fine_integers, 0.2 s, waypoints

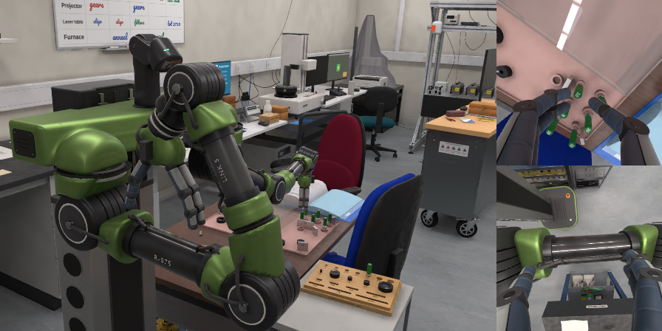R 252 -228 1261, 0 0 -100, 100 0 0, 126, tips 0 -75 146, 12 74 147, -12 74 147. L 75 939 832, 4 -10 -99, -41 91 -11, 26, tips 0 22 145, 12 -20 147, -12 -21 147. Base. Camera 745 -840 1586, -45 84 -29, 88 48 3
25156,-22817,126133,22214,22213,-44,12610,0,-7484,14559,1151,7361,14675,-1152,7361,14675,7532,93950,83179,-6589,30465,-1612,2580,0,2226,14540,1152,-2048,14675,-1151,-2080,14667,0,0,0

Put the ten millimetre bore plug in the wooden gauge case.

25149,-22831,126133,22222,22220,-22,12610,0,-7483,14560,1151,7361,14675,-1152,7360,14675,7568,93913,80947,-6589,30466,-1610,2603,0,2201,14570,1152,-2075,14683,-1151,-2108,14676,9,2,-1
